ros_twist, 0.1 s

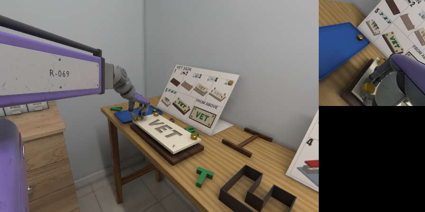R 551 373 68, -1 0 -100, 100 9 -1, 17, tips 15 29 121, 24 60 122, 6 61 122, -8 29 64, -17 31 56. Base. Camera 186 -230 391, 59 73 -36, 78 -62 2

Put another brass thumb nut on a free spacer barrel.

twist: {linear: {x: 0.001, y: -0.006, z: 0.000}, angular: {x: -0.01, y: -0.04, z: -2.00}}
gripper: {position: 0.002}
thumb: {thumb_x: 0.000, thumb_y: 0.000, thumb_z: 0.000}
index: {index_x: 0.000, index_y: 0.000, index_z: 0.000}
middle: {middle_x: 0.000, middle_y: 0.000, middle_z: 0.000}
ring: {ring_x: 0.000, ring_y: 0.000, ring_z: 0.000}
little: {little_x: 0.000, little_y: 0.000, little_z: 0.000}
cmd_vel: {linear: {x: 0.000, y: 0.000}, angular: {z: 0.00}}
